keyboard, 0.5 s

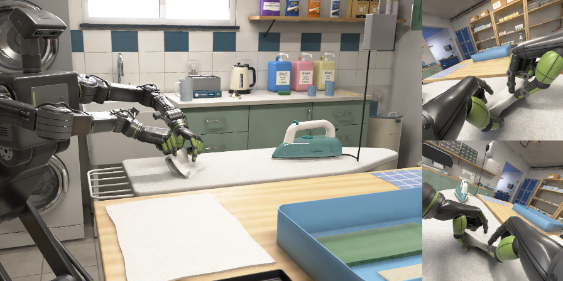R -131 401 1426, 47 86 21, 87 -40 -29, 0, tips 14 38 124, 17 53 125, 6 45 63, -10 43 56, -22 42 51. L -83 432 1456, -3 84 -55, -72 36 59, 38, tips 15 -10 125, 16 -83 125, 6 -44 74, -10 -40 66, -22 -39 60. Camera 462, 0 24 97, 100 -1 0

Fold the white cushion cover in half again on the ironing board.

R> d9 f6 s2 i2 j6 L> d3 r5 s2
